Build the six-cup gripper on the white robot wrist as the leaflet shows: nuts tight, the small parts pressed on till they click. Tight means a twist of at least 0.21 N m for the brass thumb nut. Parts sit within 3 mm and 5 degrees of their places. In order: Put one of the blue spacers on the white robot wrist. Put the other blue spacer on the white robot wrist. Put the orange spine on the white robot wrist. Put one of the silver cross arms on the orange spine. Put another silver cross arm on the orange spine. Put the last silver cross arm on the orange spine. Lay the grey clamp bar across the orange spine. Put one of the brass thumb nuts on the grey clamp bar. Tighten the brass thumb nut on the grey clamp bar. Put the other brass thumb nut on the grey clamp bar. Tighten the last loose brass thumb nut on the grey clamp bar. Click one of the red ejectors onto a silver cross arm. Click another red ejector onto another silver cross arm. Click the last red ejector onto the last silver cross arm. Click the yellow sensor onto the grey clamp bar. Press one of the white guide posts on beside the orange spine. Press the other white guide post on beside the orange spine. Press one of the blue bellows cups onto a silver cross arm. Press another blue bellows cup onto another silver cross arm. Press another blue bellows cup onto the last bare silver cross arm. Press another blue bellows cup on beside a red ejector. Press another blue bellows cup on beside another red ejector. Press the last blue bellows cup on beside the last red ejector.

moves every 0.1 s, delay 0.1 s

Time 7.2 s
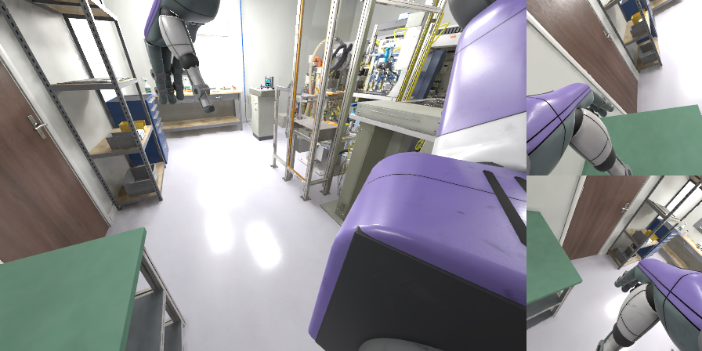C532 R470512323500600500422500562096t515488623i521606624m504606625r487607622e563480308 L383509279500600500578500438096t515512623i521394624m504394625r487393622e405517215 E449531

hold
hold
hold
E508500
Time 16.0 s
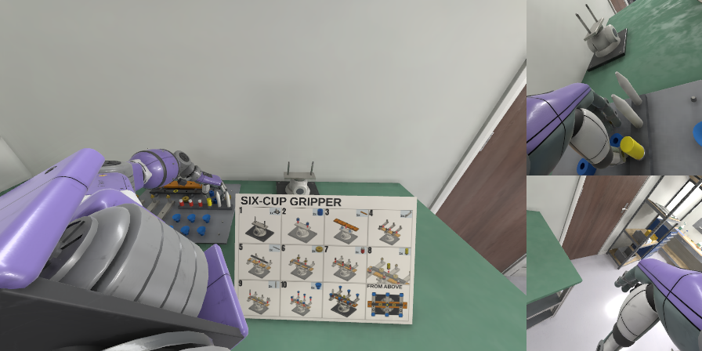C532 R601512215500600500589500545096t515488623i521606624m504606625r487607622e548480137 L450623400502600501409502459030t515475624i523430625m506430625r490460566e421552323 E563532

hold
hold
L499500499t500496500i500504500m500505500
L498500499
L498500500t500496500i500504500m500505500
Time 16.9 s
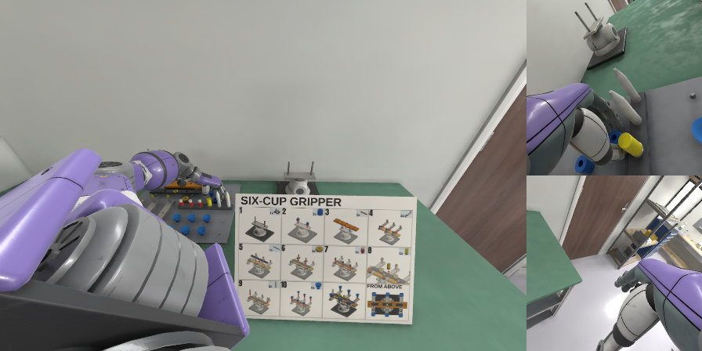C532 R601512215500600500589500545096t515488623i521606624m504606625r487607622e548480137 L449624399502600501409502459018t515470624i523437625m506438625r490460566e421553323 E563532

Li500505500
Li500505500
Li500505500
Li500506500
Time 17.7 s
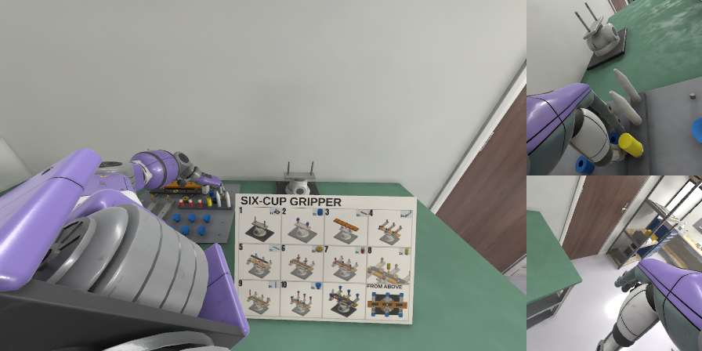C532 R601512215500600500589500545096t515488623i521606624m504606625r487607622e548480137 L449623399502600501409502459014t515471624i524445625m506440625r490460565e421552323 E563532

L499482499t501489497i499506498m500506498r500500497
L500484499t501487496i498507497m500507497r500500497
L501487500r500500497
Lt501486496i498508497m500508497r500499497
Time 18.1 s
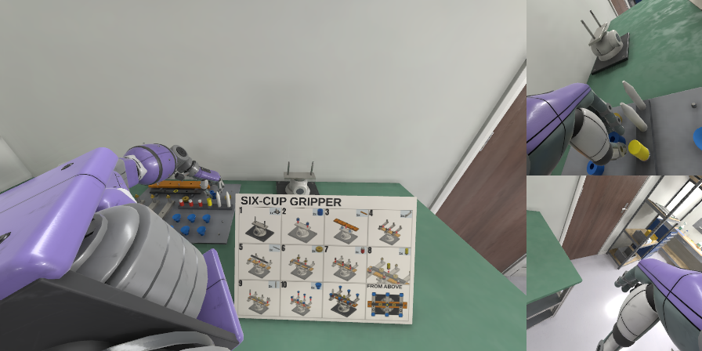C532 R601512215500600500589500545096t515488623i521606624m504606625r487607622e548480137 L449616399502600501409502459012t515469624i524445625m506440625r490460561e419549322 E563532

L500497500r500499497
hold
Li499507498r500499498
L501500501
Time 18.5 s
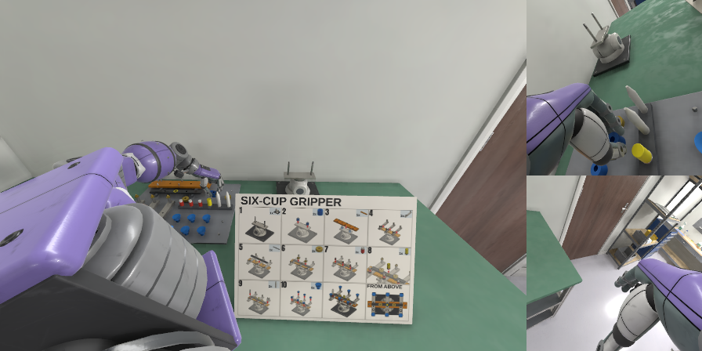C532 R601512215500600500589500545096t515488623i521606624m504606625r487607622e548480137 L449614399502600501409502459012t515469624i523446625m507440625r490459558e418548321 E563532

L510496502500499500500
L521491504500498500500
L533486506501496500500
L542484507501495500500
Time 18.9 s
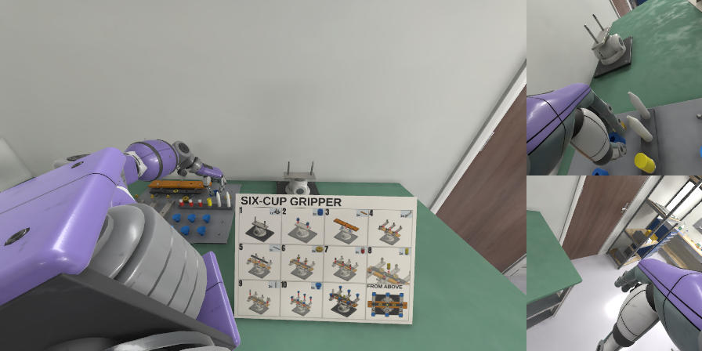C532 R601512215500600500589500545096t515488623i521606624m504606625r487607622e548480137 L453613400502600501410502457011t515469624i524446625m507440625r490458556e419547322 E563532

L548482508501494500500
L549480509500494500500t501485495r500499499
L549479509500493500500
L551479510501493499500
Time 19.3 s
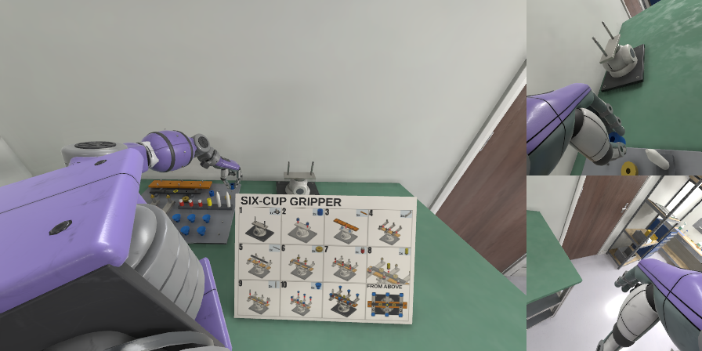C532 R601512215500600500589500545096t515488623i521606624m504606625r487607622e548480137 L471606403502600502413502450011t515469624i524446625m507440625r490457556e422542326 E563532

L551480509501494499500t500486496m499509496
L550480508501494500500
L551480508501493500500
L551480509501493499500
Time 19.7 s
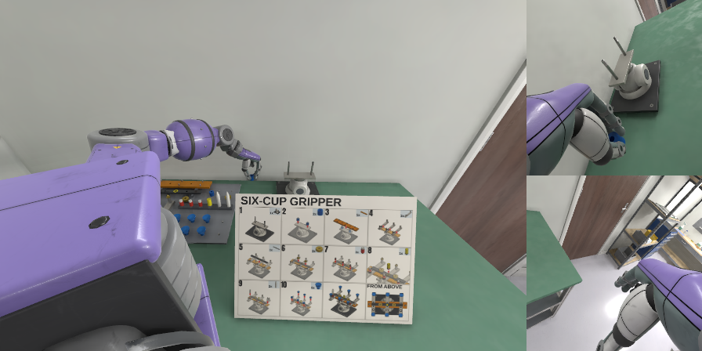C532 R601512215500600500589500545096t515488623i521606624m504606625r487607622e548480137 L492597407502600503418503443010t516469624i524447625m506440625r490457555e431538333 E563532

L549480509501494499500t501485496m500510496
L549479509501494500500t500487496i499504498m500509496
L549479509501493500500
L550479510501493500500t500486496i498505498
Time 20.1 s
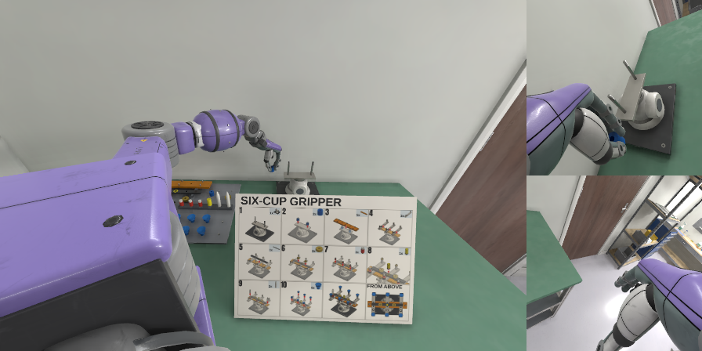C532 R601512215500600500589500545096t515488623i521606624m504606625r487607622e548480137 L513588411502600504424504435010t516468624i524447625m506440625r490457555e443537340 E563532

L549480510501494500500t500484495m500511495
L547481509501494499500t501482494i498507498
L546483509501494499500t501481493i498507497m499512494e546491508
L546484509501494500500
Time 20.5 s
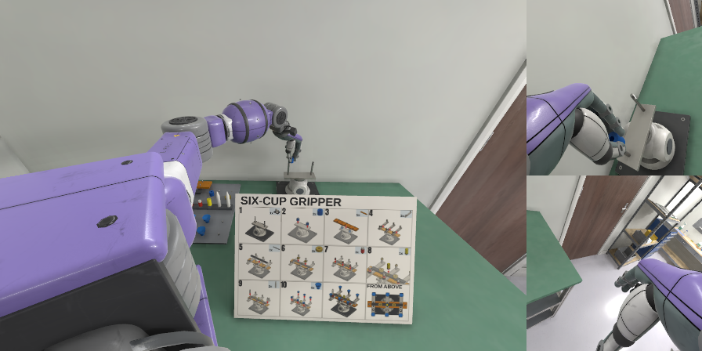C532 R601512215500600500589500545096t515488623i521606624m504606625r487607622e548480137 L534580415502600505430505428010t515468624i523447625m507440625r490457555e461536345 E563532

L543489508501495500500
L539496506501495500500
L529506505501496500500
L518513503
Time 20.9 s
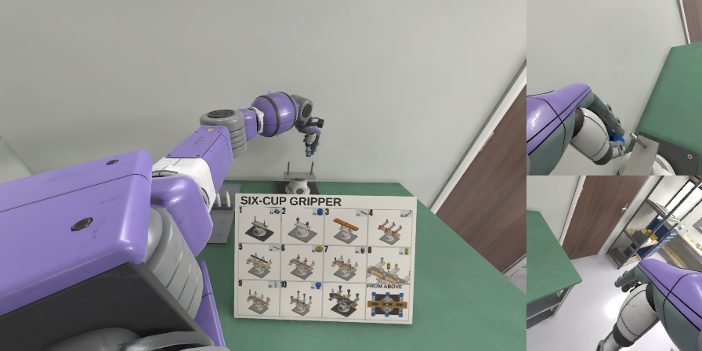C532 R601512215500600500589500545096t515488623i521606624m504606625r487607622e548480137 L553575418502600505437505423009t516468624i523448625m505440625r490457555e485533345 E563532

L508515502501499499500
L502512501
L499508501t500482494m500513494
L499505500
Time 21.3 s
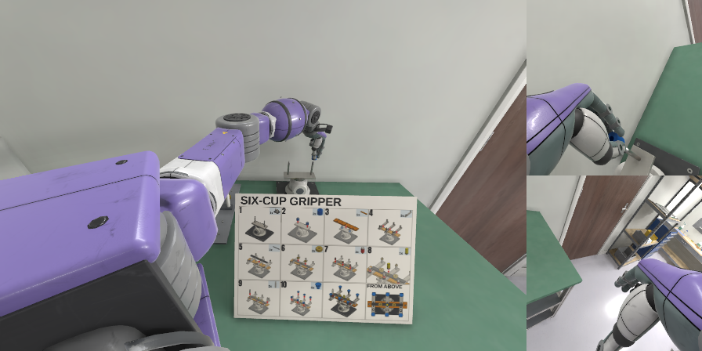C532 R601512215500600500589500545096t515488623i521606624m504606625r487607622e548480137 L557581419503600506438506422009t516467624i523448625m505440625r490457555e487535345 E563532

hold
hold
hold
L500501501
L500503501
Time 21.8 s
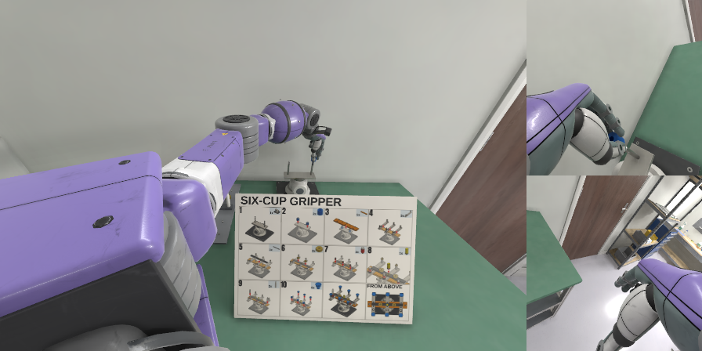C532 R601512215500600500589500545096t515488623i521606624m504606625r487607622e548480137 L556582419503600506438506422009t515468624i523448625m505440625r490457555e487535345 E563532

L500504501
L500504501
L500504500t499482494i499506498
L499504499
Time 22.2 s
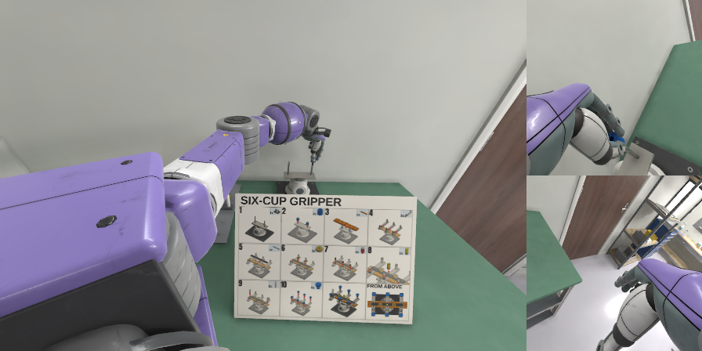C532 R601512215500600500589500545096t515488623i521606624m504606625r487607622e548480137 L556583419503600506438506422009t515468624i523448625m505440625r490457555e487536345 E563532

L499504500t498488496i500502499m500510495
hold
hold
L500501500
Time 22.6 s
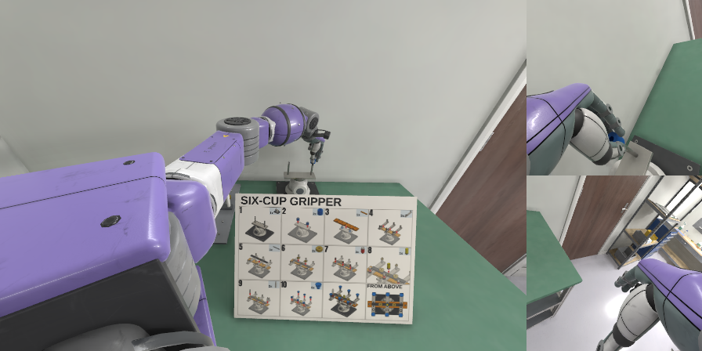C532 R601512215500600500589500545096t515488623i521606624m504606625r487607622e548480137 L556585419503600506438506422010t515468624i523448625m505439625r490457555e487537345 E563532

hold
hold
L500505500
L500511500
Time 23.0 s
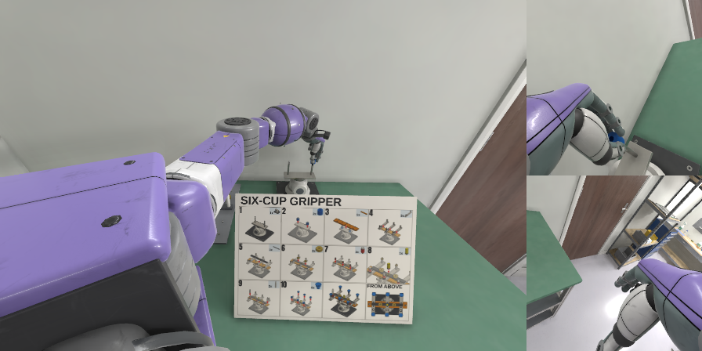C532 R601512215500600500589500545096t515488623i521606624m504606625r487607622e548480137 L556585419503600506438506422010t515468624i523448624m505439625r490457555e487537345 E563532

L500516499
L500517499
L500517500
L501516500
